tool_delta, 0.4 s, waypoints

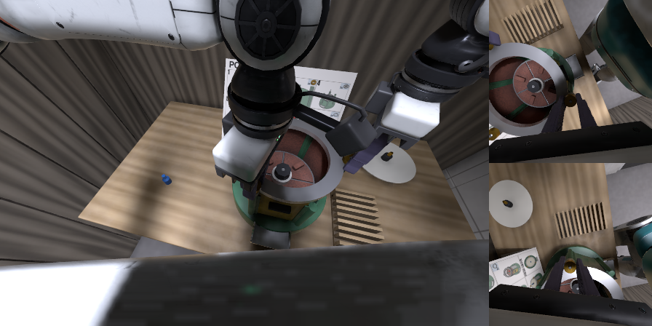R 236 290 201, 2 100 -1, -57 0 -82, 28. L 18 288 142, 0 100 0, -50 0 -87, 28. Base. Head -3 56. Camera 524, 0 83 56, 100 0 0

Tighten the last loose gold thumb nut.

R494499500499498596497 L500499501500500595498 B500500500 E500500
